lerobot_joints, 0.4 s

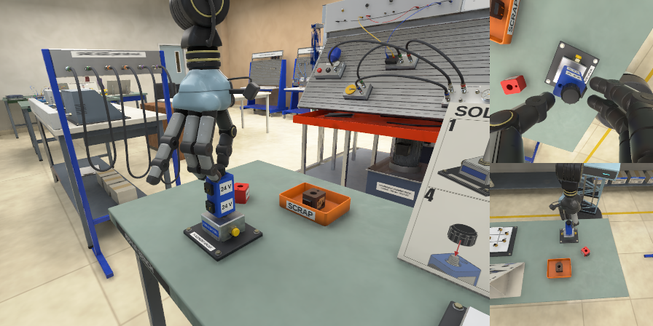R joints 7 28 9 107 -6 46 145, 691 6 965, 0 0 -100, -76 -65 0, 49, tips 0 -37 176, 30 35 178, 0 35 178, -30 122 159. Torso joints 471. Camera 574 -483 1135, 34 88 -33, 93 -37 -4
{"j1.pos": 6.9, "j2.pos": 28.0, "j3.pos": 9.5, "j4.pos": 106.5, "j5.pos": -6.3, "j6.pos": 46.0, "j7.pos": 145.3, "grip.pos": 32, "thumb_x.pos": 0.0, "thumb_y.pos": -37.3, "thumb_z.pos": 176.0, "index_x.pos": 30.3, "index_y.pos": 35.2, "index_z.pos": 177.9, "middle_x.pos": 0.0, "middle_y.pos": 35.1, "middle_z.pos": 178.3, "ring_x.pos": -30.3, "ring_y.pos": 122.3, "ring_z.pos": 159.2, "t1.pos": 471.0}

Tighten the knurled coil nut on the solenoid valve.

{"j1.pos": 14.3, "j2.pos": 28.5, "j3.pos": 18.4, "j4.pos": 107.1, "j5.pos": -12.3, "j6.pos": 46.2, "j7.pos": 107.0, "grip.pos": 32, "thumb_x.pos": 0.0, "thumb_y.pos": -36.8, "thumb_z.pos": 175.9, "index_x.pos": 30.3, "index_y.pos": 35.0, "index_z.pos": 178.1, "middle_x.pos": 0.0, "middle_y.pos": 35.0, "middle_z.pos": 178.5, "ring_x.pos": -30.3, "ring_y.pos": 125.1, "ring_z.pos": 157.0, "t1.pos": 471.0}
